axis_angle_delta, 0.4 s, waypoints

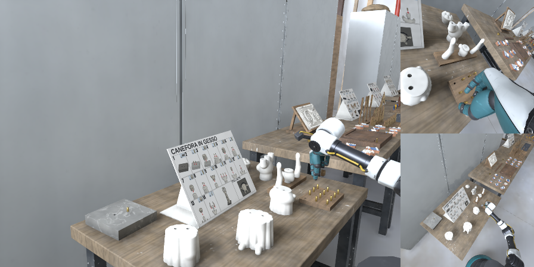R 473 -652 155, -1 2 -100, 53 -85 -2, 12, tips 15 28 125, 15 67 125, 7 43 74, -10 40 66, -21 40 59. Base. Camera 70 548 585, 61 -76 -22, -77 -63 1

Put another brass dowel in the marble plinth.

position: 0.7 -7.1 -8.4; rotation: -0.29 -0.17 0.94 2.6; index: 0.0 0.0 0.0; middle: 0.0 0.0 0.0; ring: 0.0 0.0 -0.1; little: 0.0 0.0 0.0
base: 0.0 0.0 0.0
